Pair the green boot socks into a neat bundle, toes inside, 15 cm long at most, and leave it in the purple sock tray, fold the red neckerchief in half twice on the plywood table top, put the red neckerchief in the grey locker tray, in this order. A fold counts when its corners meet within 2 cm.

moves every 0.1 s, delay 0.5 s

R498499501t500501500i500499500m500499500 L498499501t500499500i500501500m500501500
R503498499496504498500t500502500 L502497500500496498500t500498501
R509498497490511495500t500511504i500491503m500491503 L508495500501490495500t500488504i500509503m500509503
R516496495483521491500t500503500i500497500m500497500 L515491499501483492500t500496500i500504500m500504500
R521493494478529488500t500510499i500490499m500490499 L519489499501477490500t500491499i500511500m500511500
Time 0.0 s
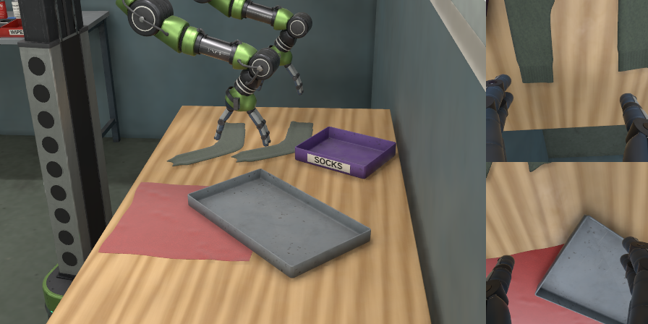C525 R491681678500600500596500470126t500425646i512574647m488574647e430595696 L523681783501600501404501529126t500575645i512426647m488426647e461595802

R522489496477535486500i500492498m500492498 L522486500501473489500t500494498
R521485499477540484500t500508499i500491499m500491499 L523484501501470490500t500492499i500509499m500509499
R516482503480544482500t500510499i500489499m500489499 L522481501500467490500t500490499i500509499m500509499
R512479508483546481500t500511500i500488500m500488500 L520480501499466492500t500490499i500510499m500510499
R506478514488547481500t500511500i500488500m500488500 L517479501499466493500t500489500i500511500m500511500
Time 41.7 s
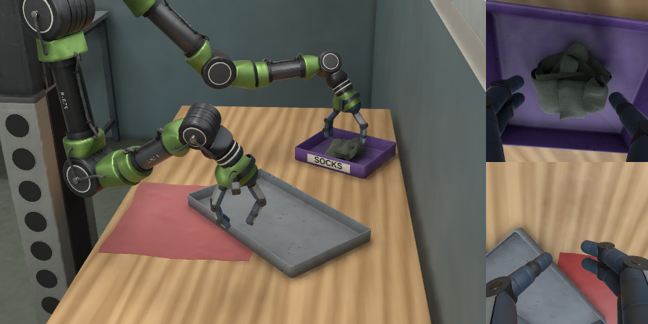C525 R489677555499600500400499492034t500474645i512525646m488525646e404661588 L571697721500600500581500441105t500562646i512440647m488439647e472641713

L499495500
hold
hold
hold
hold
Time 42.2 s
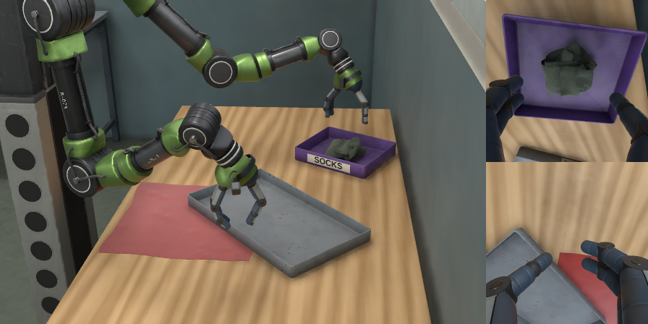C525 R489677554499600500400499492034t500474645i512525646m488525646e404661588 L572683721499600500581500441106t500562646i512440647m488439647e474640713

hold
L499498499
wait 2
R503501491493493501500 L493499497t500499500
R507502482485485501500 L486500493500501500500t500495501i500503501m500504501
R514502473477476502500 L478501489t500496500i500504500m500504500
R518500468472470503500 L473501486500502500500t500497499
R524497466469466504500 L469501484500503500500t500498499i500502499m500503499
R528494466467463505500 L467501483500503500500t500496499i500503499m500507499
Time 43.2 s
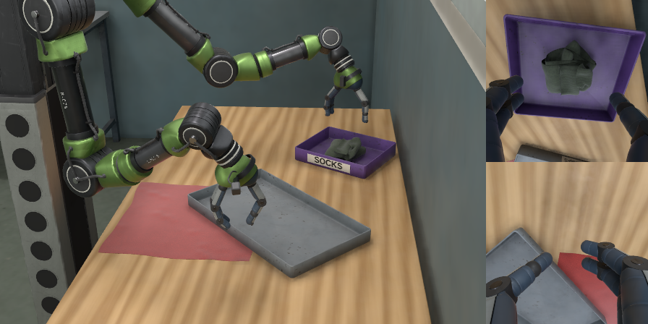C525 R489677554499600500400499492034t500474645i512525646m488525646e404661588 L572682720499600500581501441106t500562646i512440647m488439647e474639713

R533491470466461505500 L466502482500503500500t500495500i500504500m500504500
R537489474466460506500 L466502482500503500500t500494500i500508500m500505500
R541487479466460506500 L466502482t500494500i500505500m500505500
R543485483466460507500 L467502482499503501500t500494500i500508500
R544484489467459508500 L466502482499503501500t500494500i500505500m500505500
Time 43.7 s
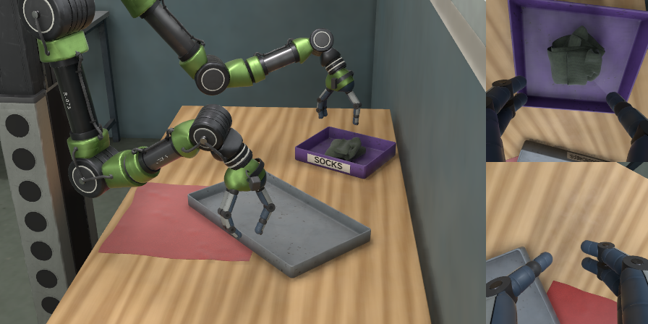C525 R496677544502595470408489462034t500474645i512525646m488525646e408661587 L564682716499600500579500439097t500557645i512444647m488444647e467645711

R545484494468459509500 L467501483500503501500t500494500i500505500m500505500
R546484501468458509500 L467501483500503500500t500495500i500505500m500505500
R545486506469458510500 L467501482500503500500t500495500i500505500m500509500
R544487513469458510500 L467501482500503500500t500495500i500505500m500505500
R543489518470458511500 L467500483500503500500t500495500i500508500m500508500
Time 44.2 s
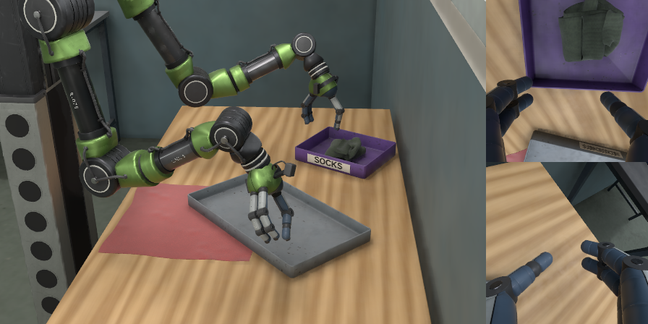C525 R512673533524572434442456431034t500474645i512525646m488525646e414660585 L550683708500600500577500436081t500549645i512452647m488451646e455652707

R542492523470458512500 L468500483500503500500t500495500i500505500m500505500
R540495528471458513500 L468500483500503501500t500495500i500505500m500505500
R537499532471458513500 L468500483t500495500i500505500m500505500
R535501535471458514500 L468500483500503501500t500492500i500509500m500509500
R530504537471458515500 L468501483499503500500t500495500i500505500m500505500
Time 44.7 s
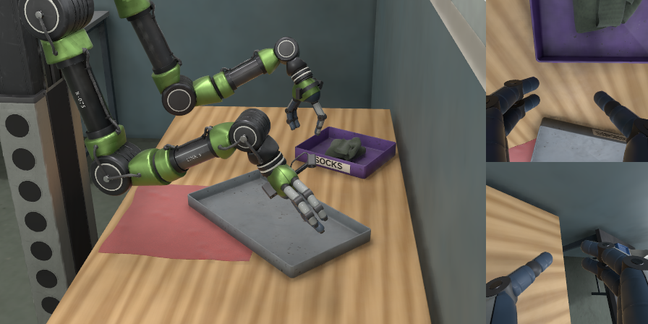C525 R534666534561542433495418443034t500474645i512525646m488525646e422658585 L536684700500600500574500432063t500540645i512460647m488461647e440658703

R525507539472458515500 L468501483499503500500t500495500i500505500m500505500
R519511540473458516500 L468501483499503500500t500498500i500501500m500501500
R515513539473458517500 L468500483t500496499i500504499m500503499
R511515537473458518500 L468501483500503500500t500497500i500503500m500503500
R508517535473459518500 L469501482t500496499i500504499m500503499
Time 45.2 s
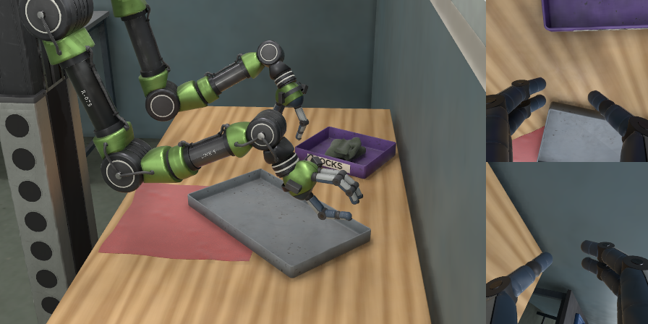C525 R551665548587533463533406492034t500474645i512525646m488525646e428656585 L523684692499600500571501430045t500532645i512470647m488470647e429660701

R504519533473459519500 L468502482500503500500t500499500i500501500m500501500
R499521532473459520500 L467501482500503501500t500496499i500503499m500503499
R495521528474459520500 L466501483500503500500t500501501i500499501m500499501
R491521524474459521500 L467501483500503500500t500497500i500503500m500502500
R487519518474459522500 L467501483t500502501i500499501m500499501
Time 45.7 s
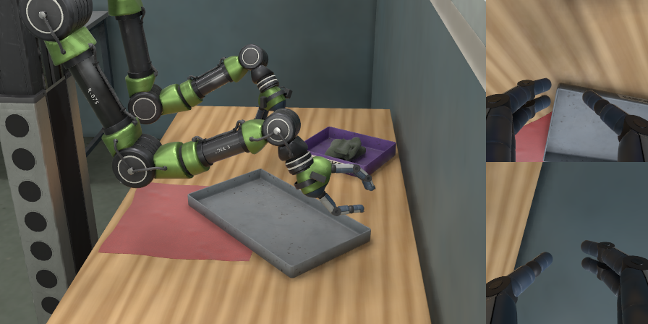C525 R558670565588547502540423551034t500474645i512525646m488525646e434654586 L510685685500600500568500427036t500527645i512474646m488474646e417662701

R485518514474460522500 L468501483500503500500
R483516509475460523500 L468501483
R482513504475461523500 L469501483499503500500
R481509500475462524500 L470501484499503501500
R482506496477464523500 L472501485
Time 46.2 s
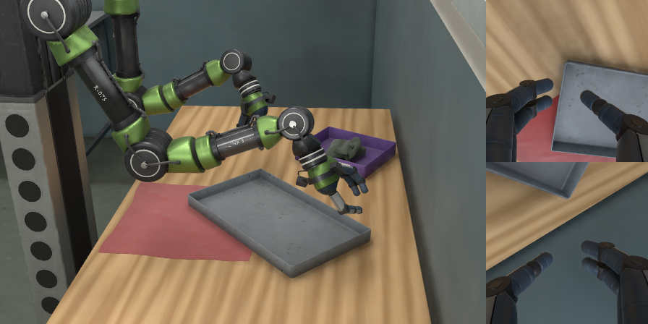C525 R556680577562574524512460591034t500474645i512525646m488525646e441651588 L497686677500600500565500424032t500524645i512476646m488475646e405661702

R485503495479468521500 L474500486500502500500
R488501494483474517500 L477500489500502500500
R492499496489483511500 L485500493
R495499498494491506500
hold
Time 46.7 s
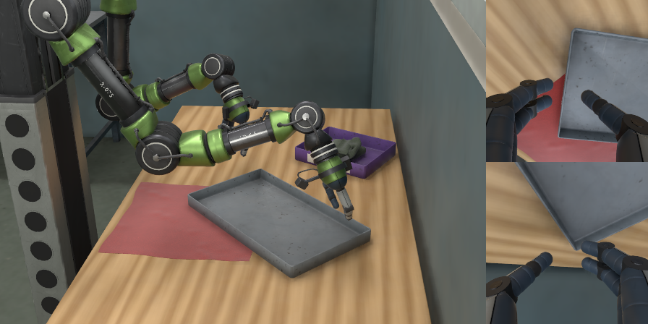C525 R549686579525595518470490595034t500474645i512525646m488525646e445648590 L486686670500600500563500422034t500526645i512475647m488475647e397660706

hold
hold
R499511498 L499510499
R498523497 L499522498
R497537495500501500500 L499536496
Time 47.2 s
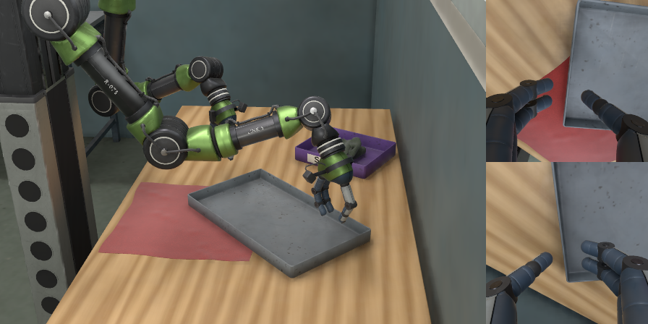C525 R544687577500600500441500581034t500474645i512525646m488525646e449646592 L478686666499600500561500420034t500526645i512475647m488475647e392658710

R498544495 L499544496500501500500
R498546495 L499547496
R498544496 L499545497
R498536498 L499536498
R499526499 L499527499
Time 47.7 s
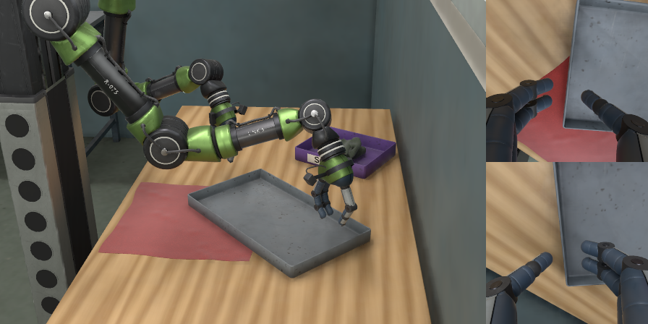C525 R544691576499600499440500580034t500474645i512525646m488525646e448646591 L478691665499600500560501420034t500526645i512475647m488475647e391658711

R499515500 L499516500
R499506500500500499500
hold
Rt500504500i500496500m500497500 Lt500496500i500505500m500505500
Rm500496500 Lt500495500i500506500
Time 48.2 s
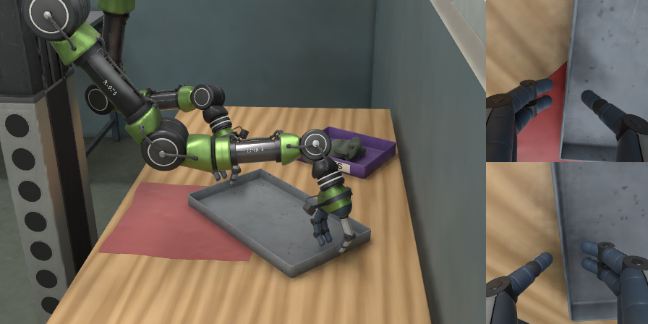C525 R544708575499600500441500581034t500474645i512525646m488525646e448647591 L479707664499600500560501420034t500526646i512475647m488475647e389658712

Rt500504500i500496500m500496500 Lt500495500i500506500m500505500
Rt500504500i500496500m500496500 Lt500495500i500506500m500506500
Rt500504500i500496500m500496500 Lt500495500i500506500m500505500
Rt500504500i500496500m500496500 Lt500495500i500506500m500506500
Rt500504500i500496500m500496500 Lt500495500i500506500m500506500
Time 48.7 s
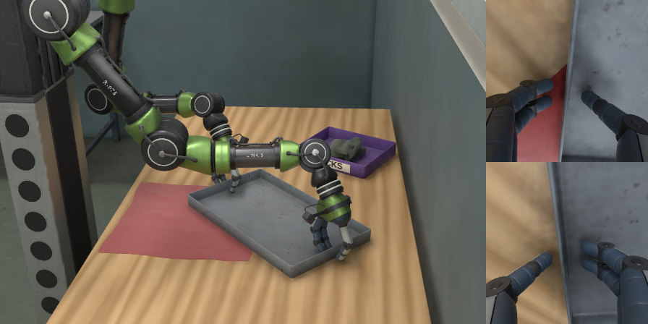C525 R544712575500600500441500581031t500475645i512523646m488524646e448647591 L478711664499600500560500420030t500524646i512477647m488477647e389657712

Rt500504500i500496500m500496500 Lt500495500i500506500m500506500
Rt500504500i500496500m500496500 Lt500495500i500506500m500506500
Rt500504500i500496500m500496500 Lt500495500i500506500m500506500
Rt500504500i500496500m500496500 Lt500495500i500502499m500506500
Rt500499500i500496500m500496500 Lt500495500m500501499
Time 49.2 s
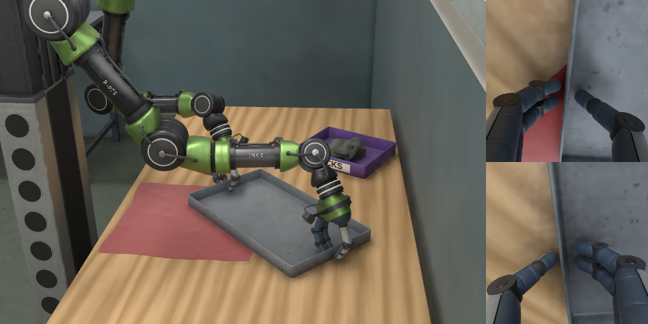C525 R544712575500600500441500581020t500481645i512518646m488518646e448647591 L478711664499600500560500420016t500517646i512485647m488484647e389657712

Rt500499500i500496500m500496500 Lt500499500i500503499m500503499
Ri500495500m500496500 L500500499t500491495i500511496m500510496
Ri500495500m500496500 Lt500482490i500519492m500518492
Ri500495500m500496500 Lt500476485i500523488m500522488
Rt500501500i500500499m500501500
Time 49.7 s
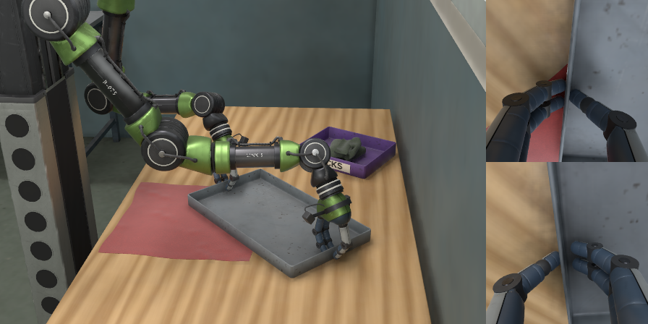C525 R544712574500600500441500581010t500486645i512513646m488513646e448647591 L478711664499600500560501420002t500510646i512491648m488491648e389657712

Rt500507497i500497498m500497498 Lm500521489
Rt500516493i500491495m500490495 Lt500478487
Rt500523488i500484492m500483492
Rt500523487i500483491m500485492
hold
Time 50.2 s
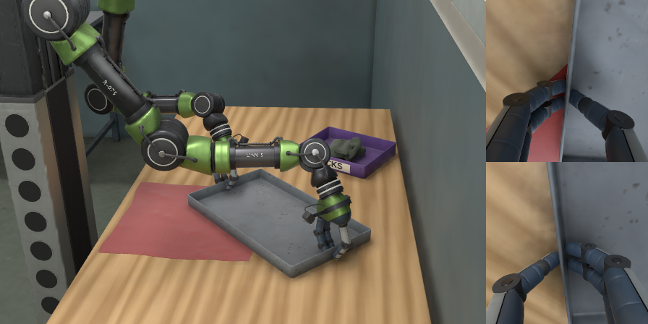C525 R544712575500600500441500581004t500485646i512506647m488507646e448647591 L478711664499600500560501420000t500507644i512492647m488492647e389657712

Rt500522488
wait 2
R499491501 L500491500
R500484500500501500500 L502484500
R500476498500503500500 L510476502499503499500
R500474494500506500500 L520474505499506499500
R500479489500510500500 L535479508500510500500
R500487485500514500500 L547486510500514500500
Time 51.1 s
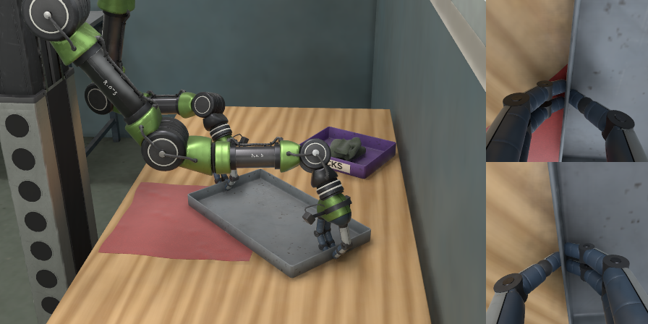C525 R544712574500600500441500581000t500488644i512504645m488504644e448647591 L478711664499600500560501420000t500507644i512492647m488492647e389657712

R500493483500516500500 L556491511500516500500
R500495483500517500500 L560494510499518499500
R499496484500517500500 L561495508499518499500
R498496486500518499500 L561495506499518499500
R498497487500518499500 L562495504500517499500
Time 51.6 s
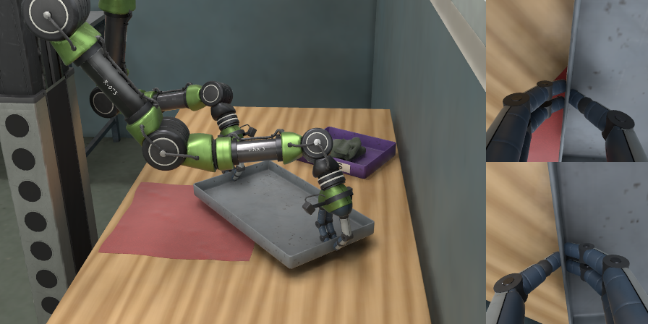C525 R544705572500600500447500585000t500488644i512504645m488504644e448646590 L486704666499600500554501416000t500507644i512492647m488492647e393659708

R497498489499518500500 L564496504500517499500
R497497491499517500500 L565497502500517499500
R497497493500517500500 L564497500499518500500
R496497494500517500500 L563495498499518500500
R496497496500517500500 L563494497499517499500
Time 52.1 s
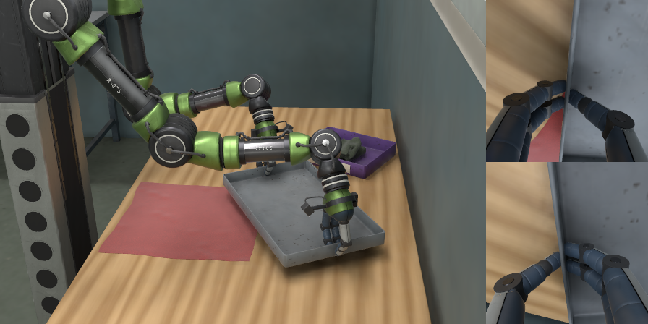C525 R544704565500600500469500595000t500488644i512504645m488504644e453643588 L510704671499600500532501405000t500507644i512492647m488492647e417662700

R496498498500517500500 L562495496500517499500
R496501500500516500500 L558498495500516499500
R497508501500513500500 L547506494499514499500
R498515501500510500500 L535513495499510499500
R498519501 L519518497
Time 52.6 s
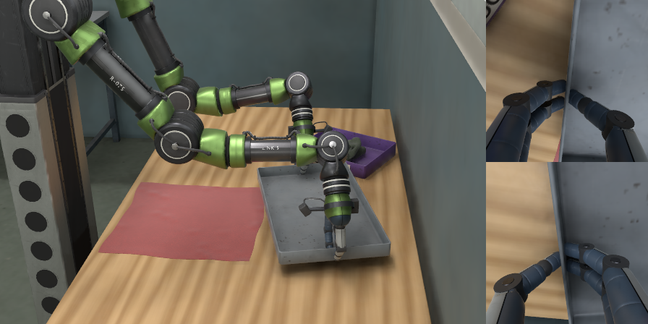C525 R544704561500600500496500600000t500488644i512504645m488504644e457640587 L539704672499600501505501400000t500507644i512492647m488492647e452654697

R499518501 L509517498
R499510501
hold
R498498500
hold
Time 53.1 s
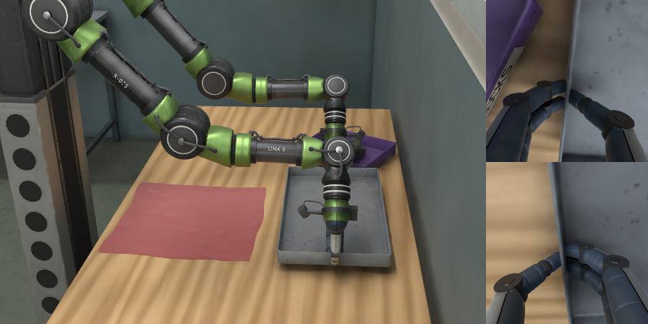C525 R543708561500600500513500599000t500489644i512504645m488504644e460637586 L558708671499600501488501401000t500507644i512493647m488492647e472642696

L499497500500501500500
hold
hold
hold
R498498501t500511495i500491496m500492497 L498498500t500489494i500511495m500511495
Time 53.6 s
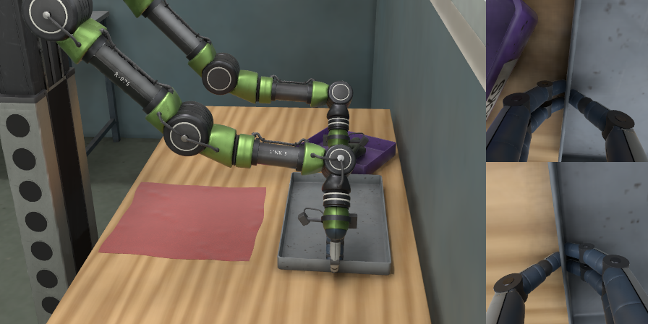C525 R543712561500600500514500599000t500489644i512504645m488504644e462635586 L559712671500600501487501401000t500507644i512493647m488492647e476638695

R498497501t500499500i500499500m500499500 L498497500t500501500i500501500m500501500
Rt500499500i500501500m500501500 L498496500t500501500i500499500m500499500
R498494500t500498500i500503500m500503500 L498493500t500502500i500497500m500497500
R499483500t500498500i500504500m500504500 L499483500t500503499i500497499m500496499
R499469500t500492500i500512500m500512500 L499470500t500508500i500491499m500492499
R499455500t500487500i500517501m500516501 L499456501t500515501i500485500m500486500
R498447500t500491500m500514501 L499447501t500512501i500488500
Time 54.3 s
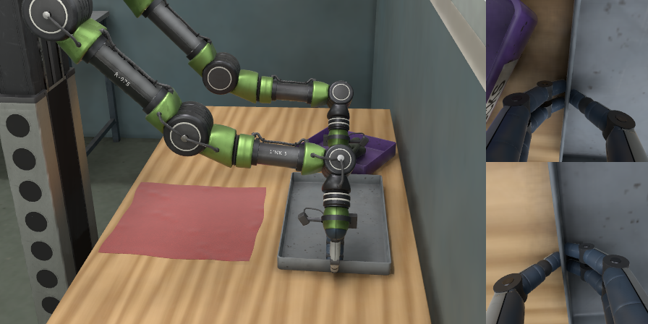C525 R543712561500600500514500599000t500487644i512504645m488504645e462635586 L559712671500600501486501401000t500509645i512492647m488492647e476638695

R498447500t500496501i500509501m500509501 L499448501
R497454500m500505501 L499454501t500503500
R498469500 L499470501
Ri500501500 L499484501
Ri500501500
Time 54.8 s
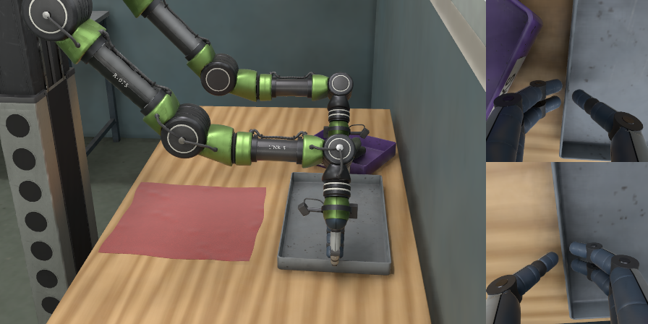C525 R543704561500600500514500599019t500479645i512515645m488515645e460637586 L559703671500600501486501401018t500518645i512483647m488483646e475639695

hold
hold
hold
hold
R498499500
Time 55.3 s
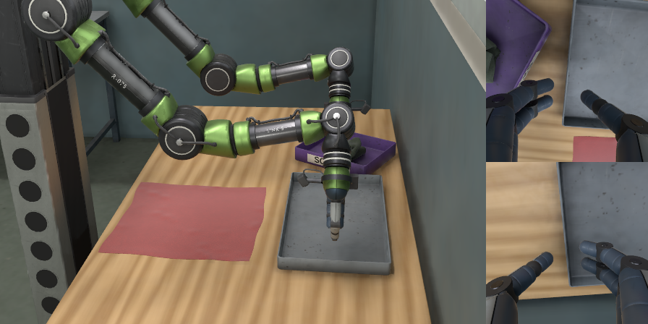C525 R543687561500600500514500599032t500474646i512523646m488524647e459638586 L559687671500600501486501401033t500525645i512476647m488476647e475639696

R498499499
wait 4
B494499500
B483497500
B471494500
B460492501
B450490501
